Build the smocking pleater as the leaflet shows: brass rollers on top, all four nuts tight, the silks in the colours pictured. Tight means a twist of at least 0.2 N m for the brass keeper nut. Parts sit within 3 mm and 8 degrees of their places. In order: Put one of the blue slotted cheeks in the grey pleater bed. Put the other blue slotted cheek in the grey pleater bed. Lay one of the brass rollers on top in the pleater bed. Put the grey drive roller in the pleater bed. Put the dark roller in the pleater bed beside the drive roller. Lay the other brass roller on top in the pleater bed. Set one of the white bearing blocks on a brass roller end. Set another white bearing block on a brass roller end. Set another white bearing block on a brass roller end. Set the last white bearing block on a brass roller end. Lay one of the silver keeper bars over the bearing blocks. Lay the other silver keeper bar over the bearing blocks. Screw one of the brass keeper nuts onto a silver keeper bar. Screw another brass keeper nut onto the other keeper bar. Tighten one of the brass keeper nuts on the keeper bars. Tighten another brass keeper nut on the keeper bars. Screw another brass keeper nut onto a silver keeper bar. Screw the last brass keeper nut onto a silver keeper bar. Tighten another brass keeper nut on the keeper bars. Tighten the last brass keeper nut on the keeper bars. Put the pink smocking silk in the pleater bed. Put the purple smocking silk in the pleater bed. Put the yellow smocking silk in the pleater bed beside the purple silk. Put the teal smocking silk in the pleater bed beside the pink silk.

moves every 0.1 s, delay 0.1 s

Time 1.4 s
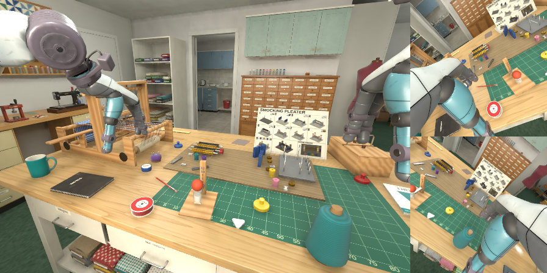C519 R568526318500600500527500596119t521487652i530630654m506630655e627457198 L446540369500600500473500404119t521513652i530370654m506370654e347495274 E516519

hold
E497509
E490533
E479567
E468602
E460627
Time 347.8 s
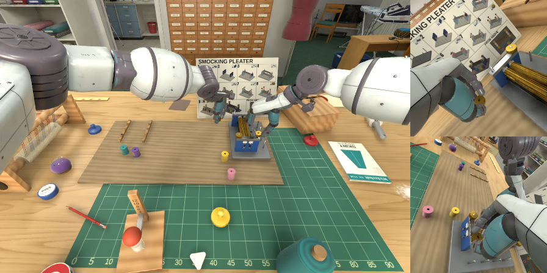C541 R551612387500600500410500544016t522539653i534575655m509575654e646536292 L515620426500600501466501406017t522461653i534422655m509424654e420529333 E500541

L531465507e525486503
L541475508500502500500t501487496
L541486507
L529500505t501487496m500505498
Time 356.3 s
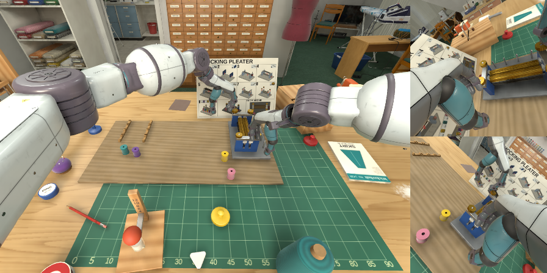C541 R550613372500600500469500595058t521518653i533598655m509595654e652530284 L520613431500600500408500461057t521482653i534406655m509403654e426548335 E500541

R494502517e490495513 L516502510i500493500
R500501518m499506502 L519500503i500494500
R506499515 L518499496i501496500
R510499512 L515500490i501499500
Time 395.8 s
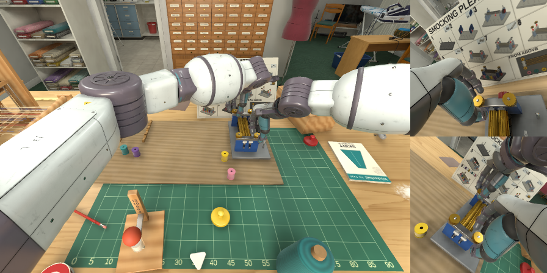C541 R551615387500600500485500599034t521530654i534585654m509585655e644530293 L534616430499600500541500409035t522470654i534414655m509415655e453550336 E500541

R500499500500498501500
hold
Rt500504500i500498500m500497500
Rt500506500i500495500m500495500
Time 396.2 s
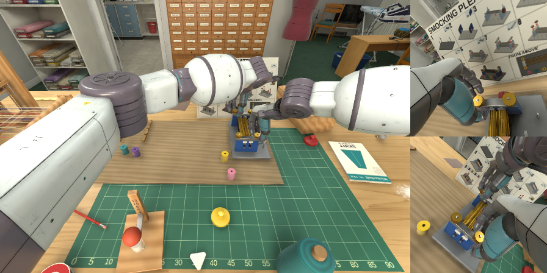C541 R551616387500600500482500598034t521530654i534585654m509585655e645530292 L534616430499600500541500409035t522470654i534414655m509415655e453550336 E500541

Rt500506500m500495500
Rt500505500i500495500m500495500
Rt500505500i500495500m500495500
Rt500505500i500495500m500495500
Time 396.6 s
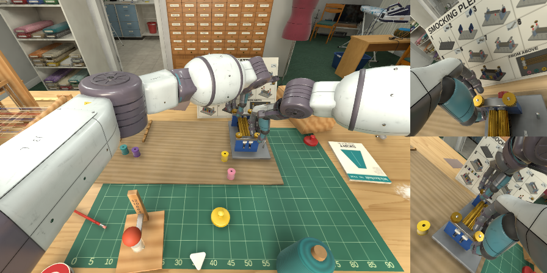C541 R551616387500600500482500598024t522536654i534580654m509581655e645530292 L534616430499600500541500409035t522470654i534414655m509415655e453550336 E500541

Rt500500499i500495500m500499500
Rt500505499i499499500m500498499
Rt501516496i498494498m500493497
Rt502527492i498489496m499488495
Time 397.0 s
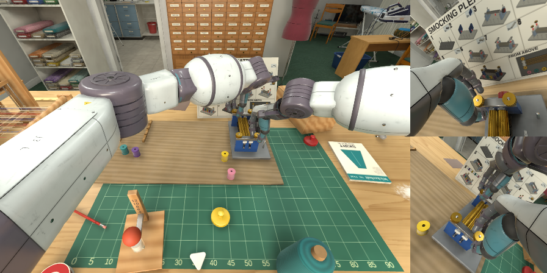C541 R551616387500600500482500598019t522538654i534576655m509577655e645530292 L534616430499600500541500409035t522470654i534414655m509415655e453550336 E500541

R500500500500504500500t503530489i498487495m499486494
R500500501500514500500i498487495
R500500501500523500500t503530489i497485495m500487494
R500500501500527499500t503529489e486499516
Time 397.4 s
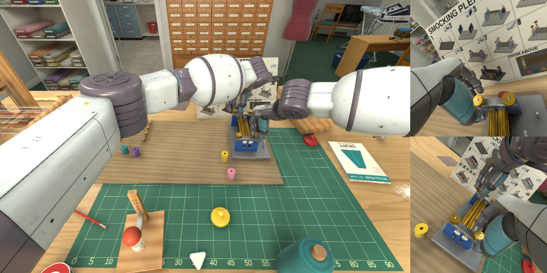C541 R551616387499600500494500600014t521541653i534575654m508575654e644531293 L534616430499600500541500409035t522470654i534414655m509415655e453550336 E500541

R500500501500524499500t505529489
R501500501500514499500
Rt510529489i498488496m499485494
hold
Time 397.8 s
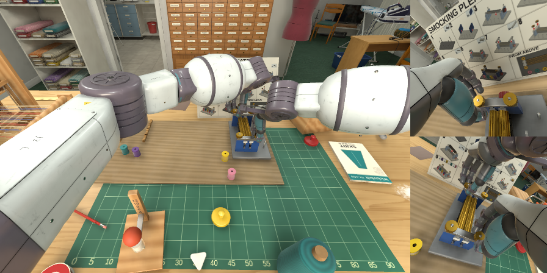C541 R551616387500600500519500598013t516541653i534573654m509577654e640531298 L534616430499600500541500409035t522470654i534414655m509415655e454550336 E500541

hold
hold
Rt511529489i496488495m499484493
R502500501500505500500
R502500501499515500500
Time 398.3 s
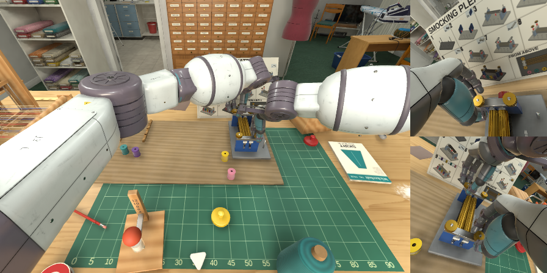C541 R551616387500600500520500598013t517541653i535573654m509577654e640531298 L534616430499600500541500409035t522470654i534414655m509415655e453550336 E500541

R502500501499519500500t513529489e487498513
R502500501500514500500
hold
Rt517530489
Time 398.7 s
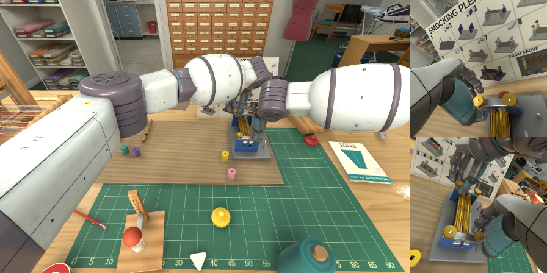C541 R551616387500600500537500593013t514541653i535573654m509577655e637531301 L534616430499600500541500409035t522470654i534414655m509415655e454550336 E500541

hold
hold
R502500500499504499500t518530489
L500500500
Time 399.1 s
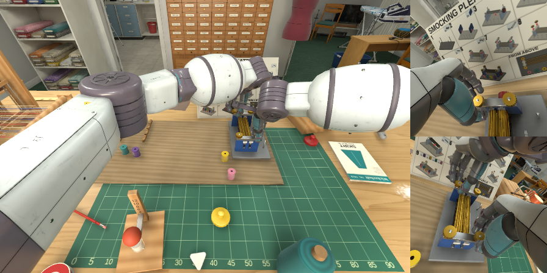C541 R551616387500600501537500593013t515541653i535573654m509577655e636531302 L534616430499600500541500409035t522470654i534414655m509415655e453550336 E500541

hold
R503500500t518531489
hold
Rt519531488m498483492
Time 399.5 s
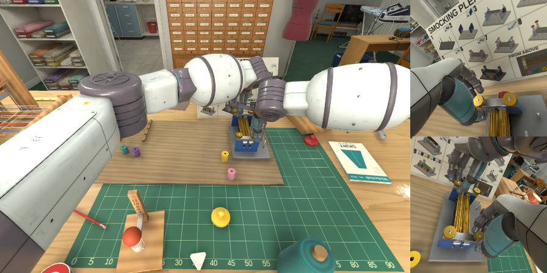C541 R551616387500600500539500592014t517541653i535573654m509577655e636531303 L534616430499600500541500409035t522470654i534414655m509415655e453550336 E500541

hold
Rt512519495i498492498m499489496
Rt502503500i500499500m501498500
Rt500499500i500501500m501501500
Rm501501500
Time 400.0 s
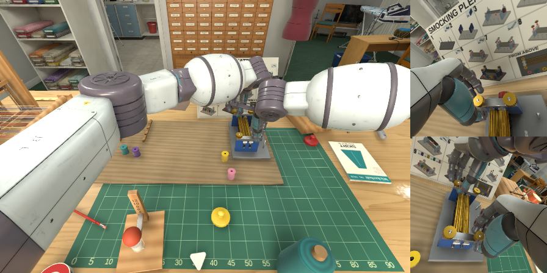C541 R551616387500600500539500592014t517540653i535573654m508577655e636531303 L534616430499600500541500409035t522470654i534414655m509415655e453550336 E500541

Rt500500499i499500499
Rt500500499i499500499m500502500
Rt500497500i499503500m500505500
Rt502492500i499508500m500507500
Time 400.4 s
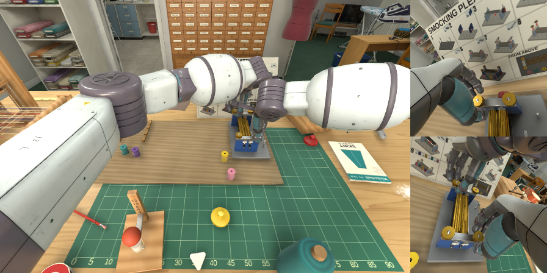C541 R551616387500600500540500592020t517538653i535577654m509579655e635531303 L534616430499600500541500409035t522470654i534414655m509415655e453550336 E500541

Rt504491500i499511500m500507500
Rt504495500i499507500m500503500
Rt502499500i500502501
Rt501501500
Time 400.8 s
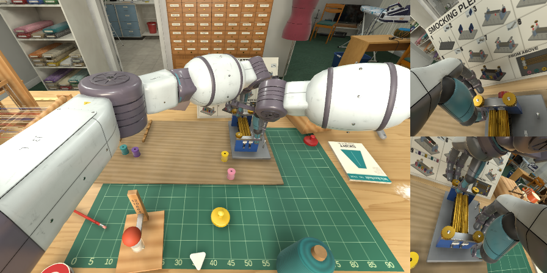C541 R551616387500600500540500592037t520529653i534587654m509586655e635531303 L534616430499600500541500409035t522470654i534414655m509415655e453550336 E500541

R500500500500499500500
R500500500500496500500
R500499500500491500500
R500499500500486500500
R501499500500483501500 L500500500500499500500
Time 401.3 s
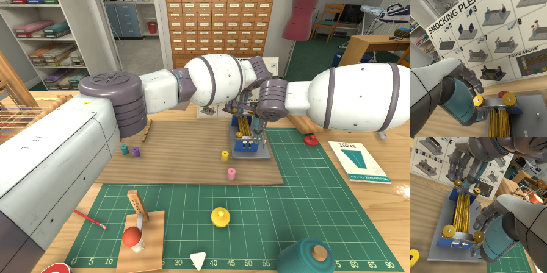C541 R551616387501600500535500594035t521530653i534586655m509586655e637531301 L534616430499600500541500409035t522470654i534414655m509415655e453550336 E500541

R501499500500481501500e512498487 L500499500500496500500
R501499501500480501500 L501499500500492500500
R500499501501480501500 L501498500500490500500
R501500500500482501500 L501499500500491500500
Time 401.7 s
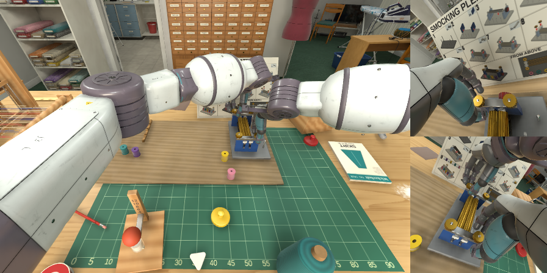C541 R551615387501600500510500600035t521530653i534586655m509586655e641530297 L534615430500600500546500411035t522470654i534414655m509415655e455550336 E500541

R501500500500484501500 L501500500500493500500
R500500500500488501500 L500502500500496500500t500496500i500504500m500503500
R500502500500493501500e503497496 Lt500494500i500506500m500505500
R499502500500496500500 L499501500500504500500t500494500i500506500m500505500
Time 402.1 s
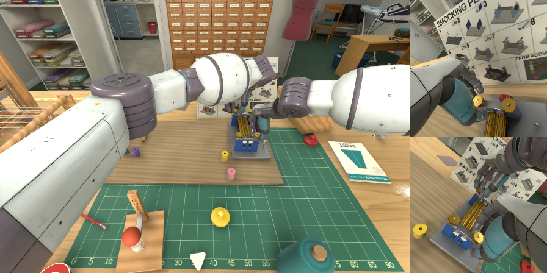C541 R551615387500600500487500599035t521530653i534586655m509586655e644531293 L534615430500600500554500416033t522469654i534415655m509415655e458550335 E500541

L500499500500514500500t499495500i500506500m500505500
L499500500500523500500t499500500i500506500m500505500e472497503
R500500500 L499500501500527500500i500506500m500505500
L499499501500527500500i500506500m500505500
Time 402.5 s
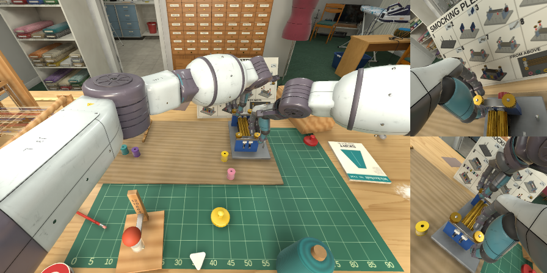C541 R551616387500600500484500599035t521530653i534586655m509586655e644530293 L535616430499600500540500408021t521464654i534423655m509422655e453550336 E500541

L500500500500527499500i500505500m500506500
L500500500500524499500t501488497i499504498m500503498
L500500499500514499500t502477493i498509496m499507496
L500500499500505499500t503467489i497514494m499511494
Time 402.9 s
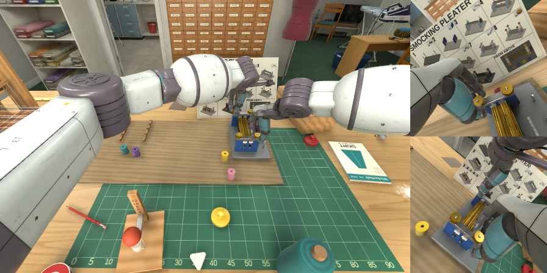C541 R551616387500600500484500599035t521530653i534586655m509586655e645530293 L534616430499600500505500400018t522466654i534427655m509426655e442551336 E500541

hold
hold
L500499501500508500500i497515494m499512494e494497500
L500499501500516500500
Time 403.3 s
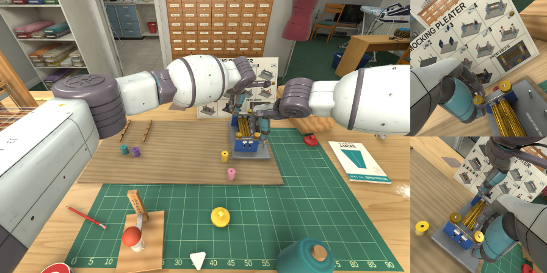C541 R551616387500600500484500599035t521530653i534586655m509586655e644530293 L534616430499600500501500400015t522462653i534427655m509426654e440551336 E500541

L500499501500520500500
L500499501500519499500
L500499501500513499500
hold
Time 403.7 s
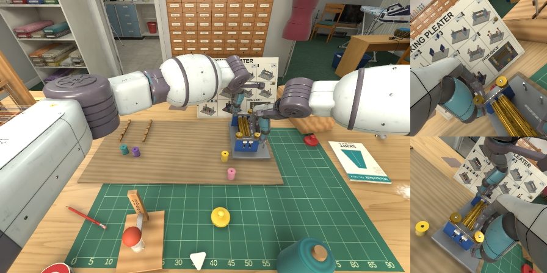C541 R551615387500600500484500599035t521530653i534586655m509586655e645530293 L535616430499600500481500402015t523463653i533427655m508427654e436551335 E500541

Lt500470489m500510495
Rt500501500i499497499m500498499 Lt499477493i498512496m500508497
Rt500504500i499493499m500494499 Lt500492498i500504499m500503499
Rt500504500i500494500m500495500 Lt500501500i500499500m500499500
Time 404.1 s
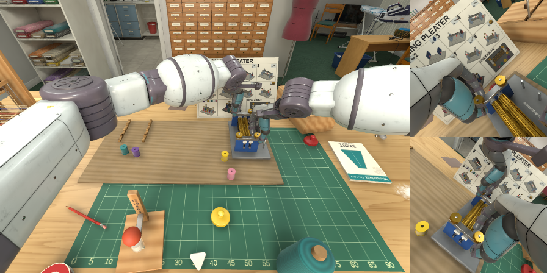C541 R551616387500600500484500599033t521531653i534584654m509585654e645530293 L534616430500600500473500404016t524463653i533426655m508427654e435552335 E500541

Rt500504500m500496500
Rt500504500i500496500m500496500 Li500499500
Ri500495500m500495500 Lt500500499i500499500m500499500
Rt500504500i500495500 Lt500502500i500497500m500497500
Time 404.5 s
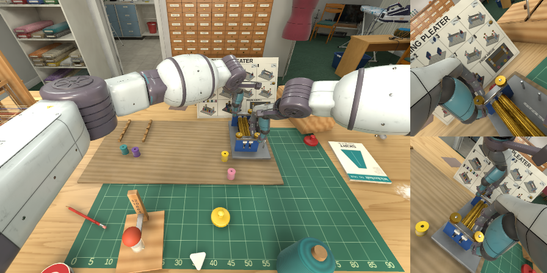C541 R551616387500600500484500599022t521536653i534578655m509578654e645530293 L535615430500600500473500404020t524465654i534424655m508426654e435552335 E500541

Rt500505500i500495500m500495500 Lt499505500i500492500m500492500
Rt500501500i500499500m500499500 Lt498506500i500491500m501491500
Rt501511497i499494498m499495498 Lt498503500
Rt502522493i498489496m499491495 Lt498500500m501496501
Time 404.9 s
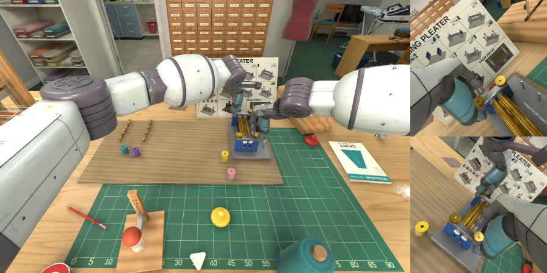C541 R551615387500600500484500599019t521536654i534575655m509576655e645530293 L535616430500600500473500404031t523469653i534417655m508419654e435552335 E500541

Rt503529489i497485494m499487493
R500500500500502500500m499488495
R500500500500510500500t503528490i497484494
R500500501500519500500
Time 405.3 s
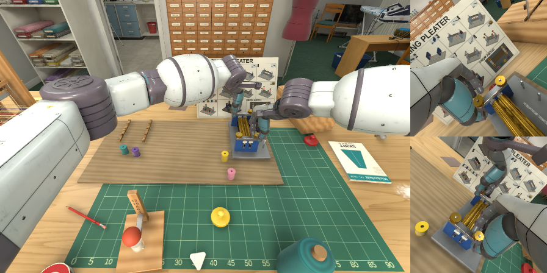C541 R551616387500600500486500599014t522539653i534575655m508573653e644530293 L535615430500600500473500404034t521470654i534414655m509415655e435552335 E500541

R499500501500524500500t503527490
R500500501500526500500e485499516
R500500501500526499500
R501500501500527499500t509527491m500488495
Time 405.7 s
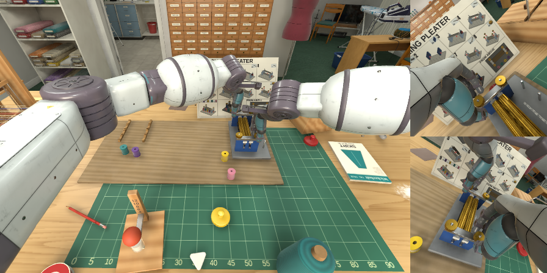C541 R551616387499600500519500598013t516540652i534573654m508574654e641531297 L535616430500600500473500404034t521470654i534414655m509415655e435552335 E500541

R501500500500527499500
R502500500499527499500t513527491i497488496m500486494e480499519
R502500500499526499500
R502500499499525499500t516527491m499484493
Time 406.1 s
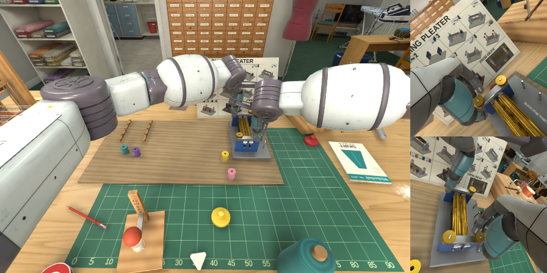C541 R551616387499600500552500585013t512540652i535571654m509576655e634532304 L535616430500600500473500404034t521470654i534414655m509415655e435552335 E500541

R502500499500517499500t518528491m499484493
Rt517528490i496485494m500491496
R499500501
L499500500
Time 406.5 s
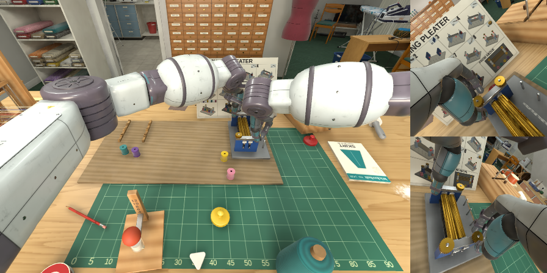C541 R552616387500600501568499574011t514541652i535574655m508569652e629533309 L535616431500600500473500404034t521470654i534414655m509415655e435552335 E500541

Rt517528490i496483493m500494497
Rt509514497i498491497m500497499 L500501500500498500500
Rt499500500i500499500m500499500 L500501501500495500500
R498500501499499500500t500499500i500501500m499500500 L500501501500494500500
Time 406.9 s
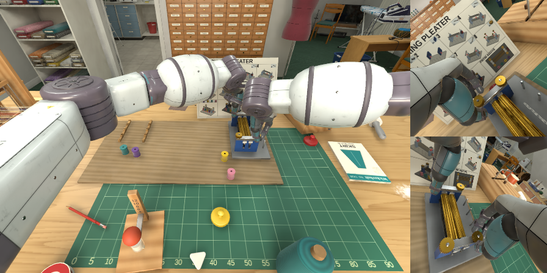C541 R552616387501600501568499574012t514540652i535574655m509570653e629533309 L534616430500600501474500403034t521470654i534414655m509415655e435552336 E500541

R498500501499496500500e501496499
R498500501500492500500t501500500i499501500m500501500e505496496 L500500500500496500500
R498500501500487501500t501499500i500501500m501502500 L500499499500490500500e507495501
R499499500500484501500t502496500i500505500m501506500 L500499499500484500500
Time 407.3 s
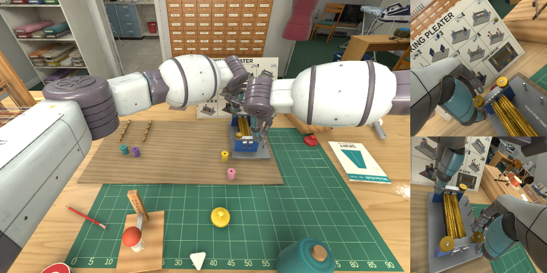C541 R552616387501600500562499578015t513538652i535576655m508571653e630531308 L534616430500600500482500402034t521470654i534414655m509415655e436552335 E500541

R499499500500481501500t506491500i499509499m501512500 L501498500500481501500
R499501500500481500500t508490501m501515501 L500502499499481501500
R500501500500481500500t506495501i499505500 L500502500500480501500
R500499500500481501500t503500501m500503501e514498486 L500500501500480500500e520496501
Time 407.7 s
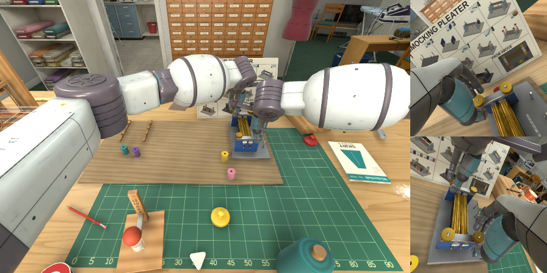C541 R551616387501600500541500591035t520529653i534584654m509586654e634532304 L534616430500600500507500400034t521470654i534414655m509415655e441551336 E500541

R500499499500481501500 L501500500500480501500
R500499499500481501500m500497500 L501499499500480501500
R501499500500481501500 L501500499500480501500
R501499500500481501500m500499500 L500500500500480501500
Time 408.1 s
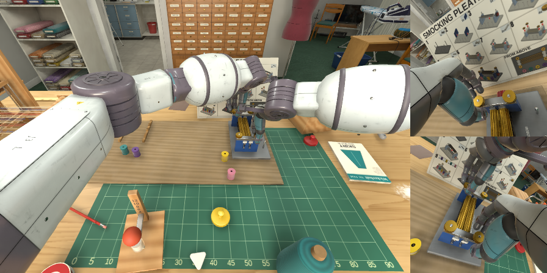C541 R551616387501600500516500599035t521530653i534585655m509586654e639531299 L534615430500600500535500406034t521470654i534414655m509415655e450550336 E500541

R501499501500482501500e511497488 L500500500500481501500
R500499500500484501500 L501500500500483501500
R500499500500486501500 L501500500500486501500e522498498
R500500500500490500500 L500500500500489501500
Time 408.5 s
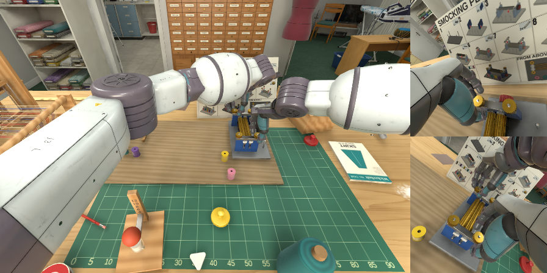C541 R551615387500600500492500600034t521530653i534585655m509585654e643530294 L535615430500600500558500418034t521470654i534414655m509415655e459551335 E500541

R501502500500494500500 L500502500500493500500
R499504500 L500504500500497500500
hold
hold
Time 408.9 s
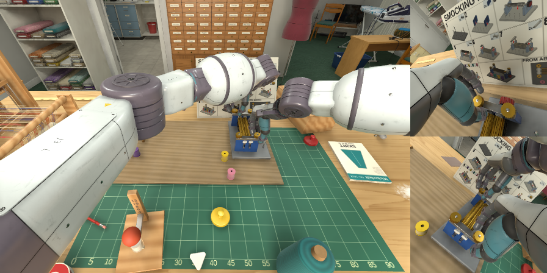C541 R551616387500600500484500599034t521530653i534585655m509585654e644530293 L534616430500600500564500423034t521470654i534414655m509415655e464550335 E500541

hold
Lt500495500i500505500m500504500
Lt500493500i500506500m500505500
Li500507500m500506500
R500500500 Lt500495500i500507500m500506500
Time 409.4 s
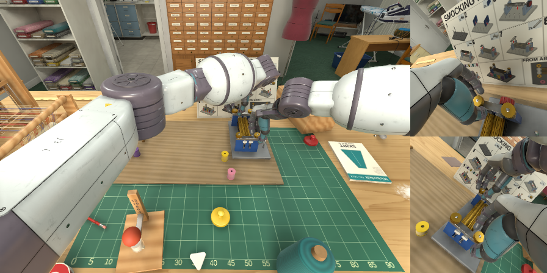C541 R551616387500600500484500599034t521530653i534585655m509585654e644530293 L534616430500600500564500423030t521467654i534417655m509417655e464550335 E500541

L500500500t500500499i500507500m500506500
Li500507500m500506500
Lt501493499i500503499m500503499
Lt502481495i499506497m499506496
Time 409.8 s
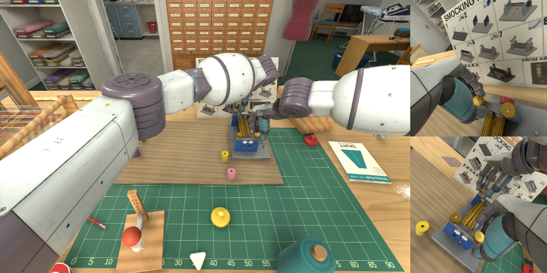C541 R551616387500600500484500599034t521530653i534585655m509585654e644530293 L534615430500600500564500423020t521465653i534426655m509424655e464550335 E500541

Lt503474493i498508496m499509495
Lt502478493m499509496
L500500500500506500500t502479494i498509497
L499500501500516500500m500510496
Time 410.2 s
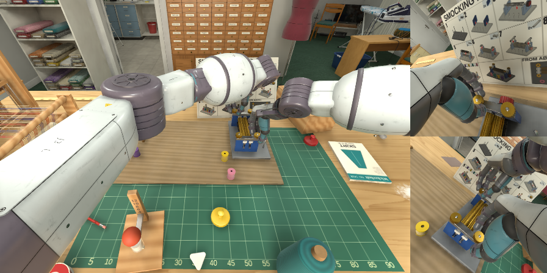C541 R551616387500600500484500599034t521530653i534585655m509585654e644530293 L535616430500600500564500423016t521461653i534426654m509424654e464550335 E500541

L499500501500524500500
L499500501500527500500t501477492i498511496m500511495e465497502
L499500501500528500500t500474491i498513496m499511495
L499500501500529499500t500472490i498514495m499510495
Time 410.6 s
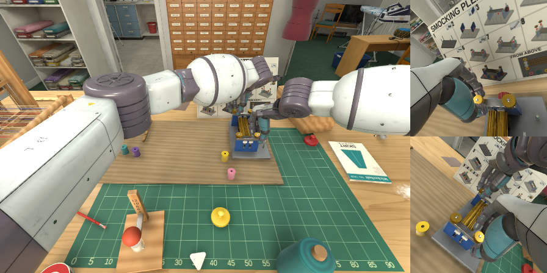C541 R551616387500600500484500599034t521530653i534585655m509585654e645531293 L535616430499600500541500409013t525460653i533426655m509427653e454550336 E500541

L499503501500529499500t499475491
L500502501500529499500e471501499
R500500501 L500502501499529499500t494475490i497515494
L501502502499529499500m501507497
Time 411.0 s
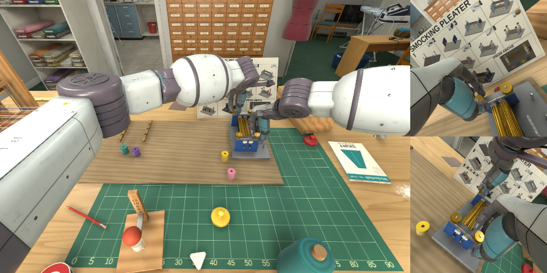C541 R551616387500600500484500599034t521530653i534585655m509585654e645531293 L535615430498600501503501400009t532457652i534425655m507430652e442550336 E500541

L501501502500523499500t489477491i497516494m501506497
hold
Lt483478491i497517494m501503498
L502501501500502499500
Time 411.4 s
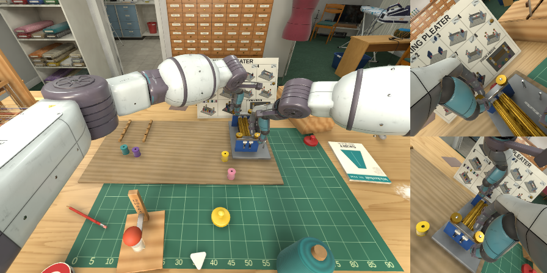C541 R551616387500600500484500599034t521530653i534585655m509585654e645531293 L534616430499600500474500403006t537456651i534425655m507433651e436552336 E500541

Lt481477491m501502499
hold
L503501501500501499500t480477491
hold
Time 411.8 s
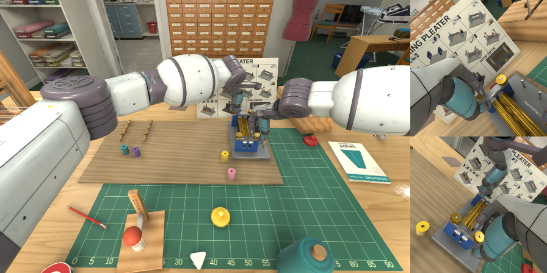C541 R551616387500600500484500599034t521530653i534585655m509585654e645531293 L534616431499600500473500404007t537456652i534425655m507432652e435552336 E500541

R501501501 Lt478476490i497517494
hold
R501501501
R501501501
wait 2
Lt493488496i498508497m501501499
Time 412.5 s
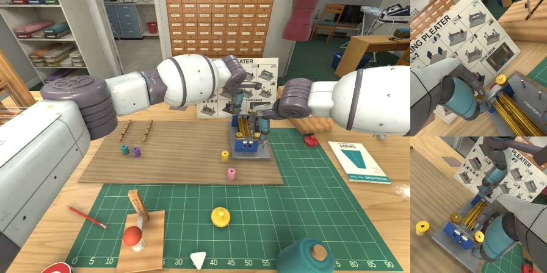C541 R552616387500600500484500599034t521530653i534585655m509585654e645531293 L534616430499600500474500404008t537457652i534424655m507432652e435552336 E500541

Lt501500500i500501500m500501500
Lt500501500i500499500m500499500
hold
Lt498500500i500499500m500498500
Lt498501500i500498500
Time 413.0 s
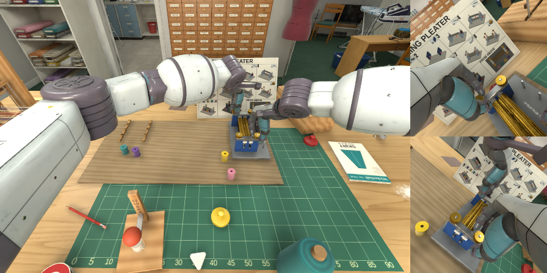C541 R551616387500600500484500599034t521530653i534585655m509585654e645531293 L534616431499600500473500404011t539459652i534424655m507431652e435552335 E500541

Lt497505500i500495500m500494500
Lt491511501i500492500m501487502
Lt488513501i499493500m502483502
Lt487507501m502488502
Lt492501501m501497501
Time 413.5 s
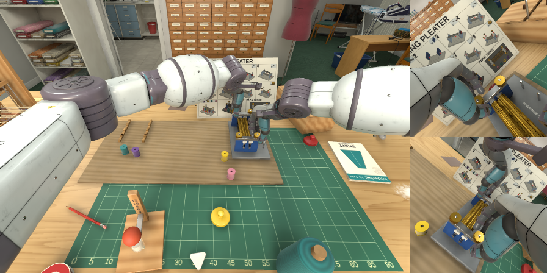C541 R551616387500600500484500599034t521530653i534585655m509585654e644531293 L535616430500600500472500404031t530468653i534416655m508418654e435552335 E500541

Lt496498500
R500495500 L499496500
R500485500 L499488500t499499500
R505475497 L502478500500498500500t499500500e502485502
